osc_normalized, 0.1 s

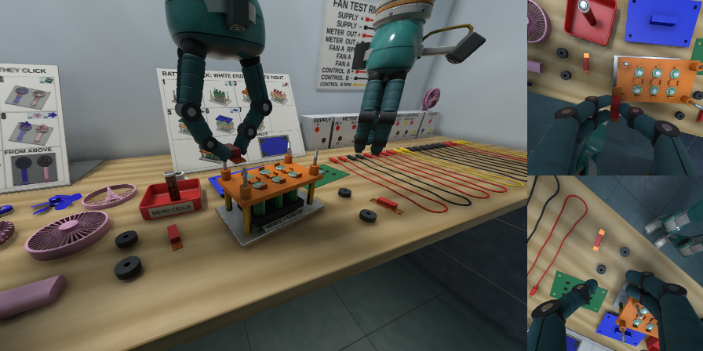R 458 -210 133, 0 0 -100, -81 58 0, 38, tips 0 -33 146, 12 22 147, -12 22 147. L 403 9 148, 0 0 -100, 46 -89 0, 8, tips 0 13 145, 12 -12 147, -12 -13 146. Head -6 25. Camera 195 -10 201, 90 -9 -42, -10 -99 0

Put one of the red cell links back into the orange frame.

[-0.010, -0.085, -0.105, 0.001, 0.004, -0.162, 0.61, 0.000, 0.026, 0.000, 0.000, -0.014, 0.000, 0.000, -0.014, 0.000, 0.092, -0.096, -0.011, 0.000, 0.000, 0.000, 1.00, 0.000, 0.000, 0.000, 0.000, 0.000, 0.000, 0.000, 0.000, 0.000, 0.000, 0.000]
